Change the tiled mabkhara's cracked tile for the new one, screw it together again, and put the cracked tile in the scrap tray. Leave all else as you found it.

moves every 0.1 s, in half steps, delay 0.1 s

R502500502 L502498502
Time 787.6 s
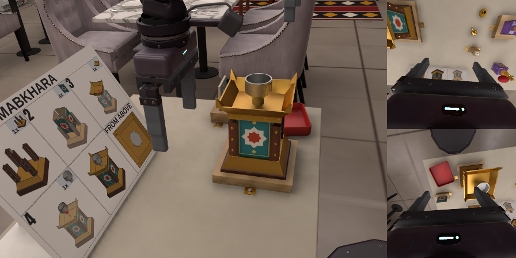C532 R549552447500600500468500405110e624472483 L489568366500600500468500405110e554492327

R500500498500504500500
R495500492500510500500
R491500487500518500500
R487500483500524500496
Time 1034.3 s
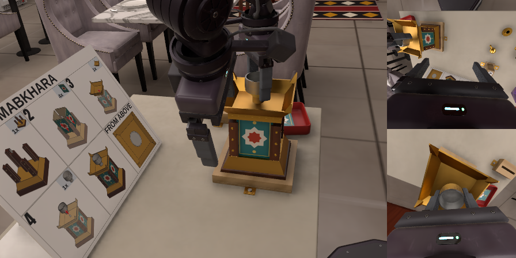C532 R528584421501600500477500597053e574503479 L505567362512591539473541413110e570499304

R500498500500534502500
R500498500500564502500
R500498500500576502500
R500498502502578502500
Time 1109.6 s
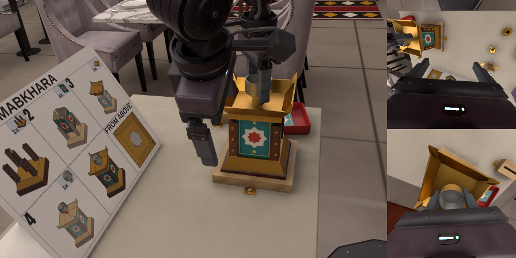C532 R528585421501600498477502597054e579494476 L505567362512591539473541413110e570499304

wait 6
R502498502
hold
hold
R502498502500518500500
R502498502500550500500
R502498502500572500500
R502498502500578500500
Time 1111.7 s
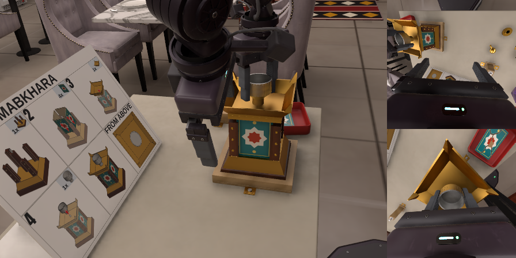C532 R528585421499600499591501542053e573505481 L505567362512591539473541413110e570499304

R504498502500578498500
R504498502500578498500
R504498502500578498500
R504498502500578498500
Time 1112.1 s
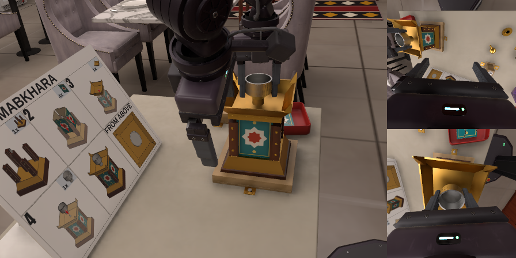C532 R528585421499600499597501476053e570510482 L505567362512591539473541413110e570499304

R504498502500578498500
R504500502500580498500
R504500502500580498500
R504500502500578498500
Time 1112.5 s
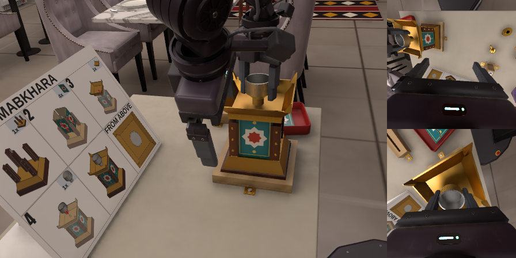C532 R528585421499600500567501426053e570510482 L505567362512591539473541413110e570499304

R504500500500580498500
R504500500500562498500
R502500502500530500500
hold
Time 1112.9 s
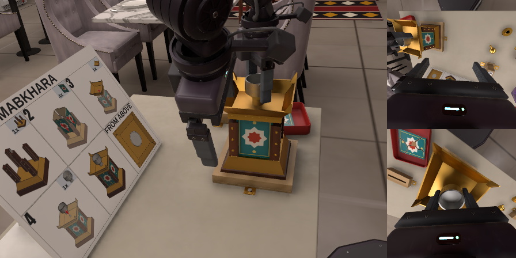C532 R528586421500600500527500404053e570510481 L505567362512591539473541413110e570499304

hold
hold
R502498502500500500515
hold
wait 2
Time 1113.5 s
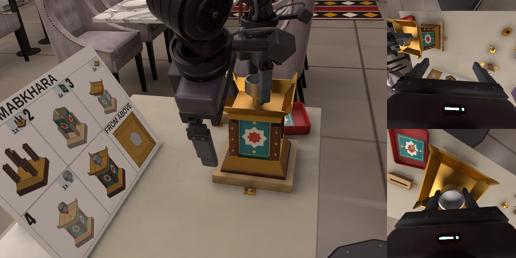C532 R528586421501600500524500403056e570510481 L505567362512591539473541413110e570499304

hold
hold
hold
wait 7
R504500502500486500500
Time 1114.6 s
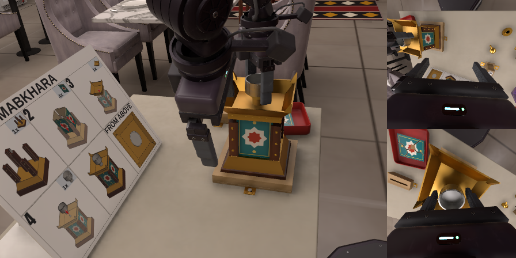C532 R528585421501600501524500403068e570510481 L505567362512591539473541413110e570499304

R504500502500462500500
R502498500498444502500
R502498500498440502500
R502498502500440500500
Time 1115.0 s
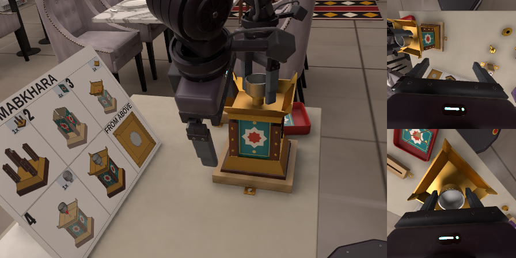C532 R528585421500600500553500415068e570509481 L505567362512591539473541413110e570499304

R502500502500440500500
R502500502500440502500
R502498502500440502500
R502498502500440500500
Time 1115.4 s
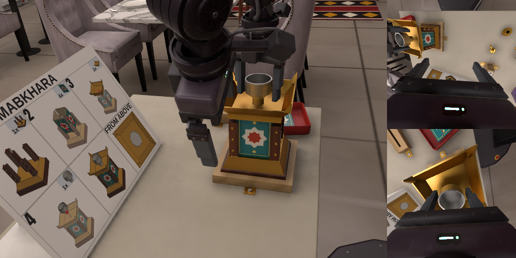C532 R528586421499600500588501453068e572506481 L505567362512591539473541413110e570499304

R504498500500440500500
R504498500498440500500
R502498502498440502500
R502500502500440502500
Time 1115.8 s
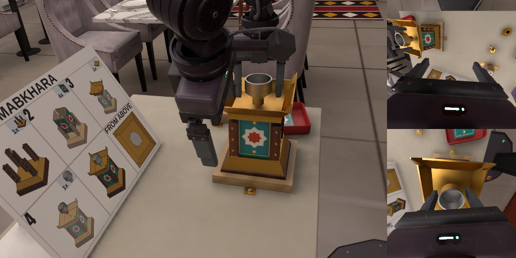C532 R528585421500600499600500491068e572505481 L505567362512591539473541413110e570499304

R504500500500440500500
R504498500500440500500
R502498502500440502500
R502498502500440502500
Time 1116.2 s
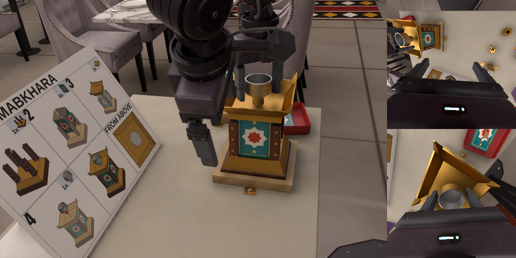C532 R528585421499600499593501537068e574503480 L505567362512591539473541413110e570499304

R502498502498440500500
R502498502498440500500
R502500500500440500500
R504500500500440502500
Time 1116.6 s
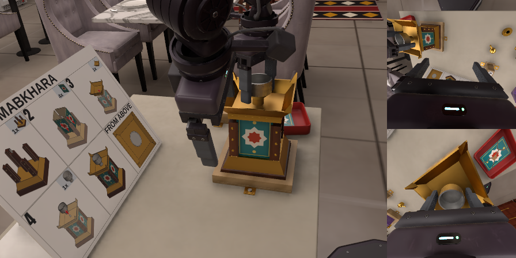C532 R528586421500600498562501578068e576500479 L505567362512591539473541413110e570499304

R504498500498440502500
R504498504500440500500
R502498504500440500500
R502498500498440502500
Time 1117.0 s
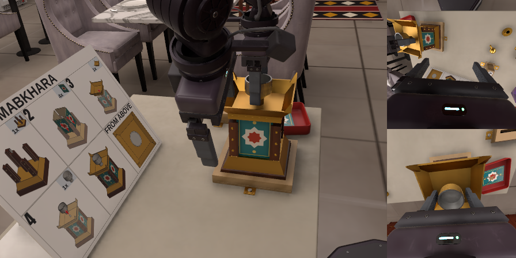C532 R528585421501600498520502598068e577497478 L505567362512591539473541413110e570499304

R502500502500440502500
R502498502500440500500
R502498502500454500500
R502498502498478500500
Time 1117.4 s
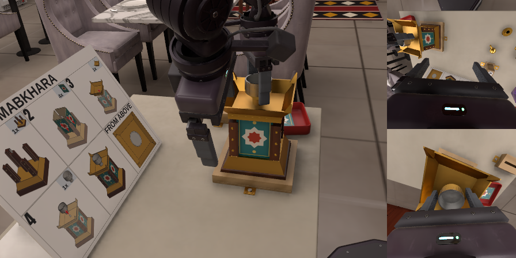C532 R528585421501600498478502598068e579494476 L505567362512591539473541413110e570499304

hold
hold
hold
R504498500
hold
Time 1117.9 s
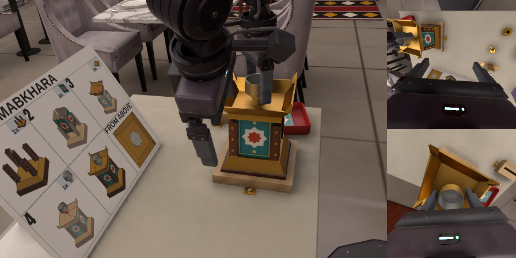C532 R528586421501600497475503597068e579494476 L505567362512591539473541413110e570499304

hold
hold
R502500502500500502493
hold
hold
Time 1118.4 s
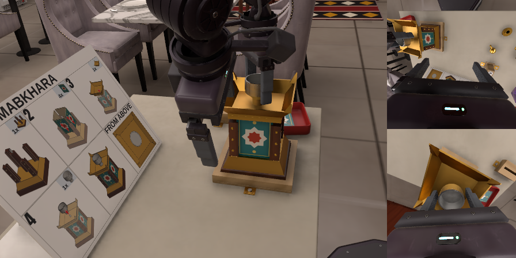C532 R528586421501600498476503597068e579494476 L505567362512591539473541413110e570499304

hold
hold
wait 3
R504498502500500500493
hold
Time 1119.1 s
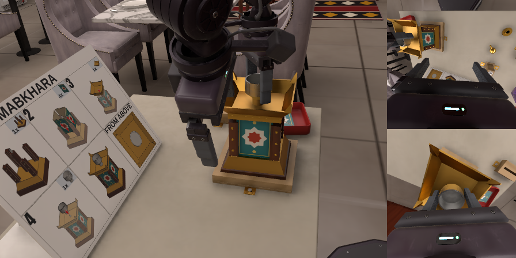C532 R528586421501600498476502597061e579494477 L505567362512591539473541413110e570499304

R502498500500500500493
hold
hold
hold
R502498502500500500493
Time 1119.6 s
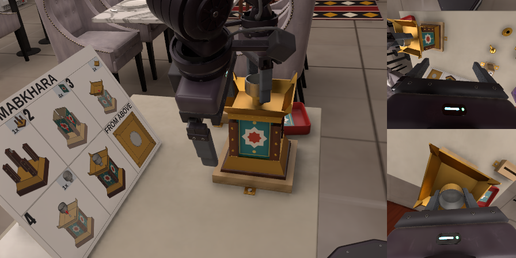C532 R528585421501600498476502597054e579494476 L505567362512591539473541413110e570499304

hold
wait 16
R502500500500518500500
R502500500500550500500
R504498500498574498500
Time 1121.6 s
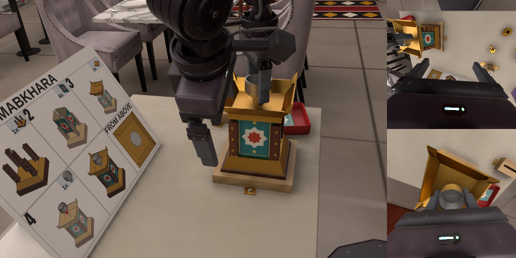C532 R528586421500600499485501599054e579495476 L505567362512591539473541413110e570499304

R504498500498568498500
R504498500498548498500
R504500500500534500500
R504500502498530500500
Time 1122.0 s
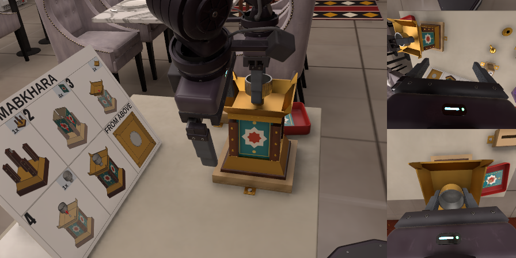C532 R528586421500600499527501596053e577498478 L505567362512591539473541413110e570499304

R504498500496528498500
R504498502498528498500
R502498502498528500500
R502500502496530500500
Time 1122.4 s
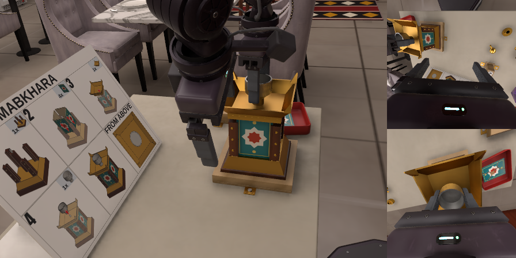C532 R528585421500600500548500588054e575500478 L505567362512591539473541413110e570499304

R502500502496530500500
R502498502500488500500
hold
hold
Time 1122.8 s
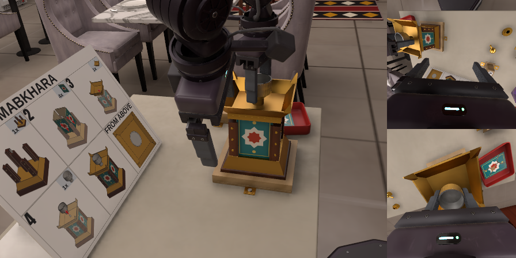C532 R528585421501600500550500587054e575500478 L505567362512591539473541413110e570499304

hold
hold
R502498502500500500515
hold
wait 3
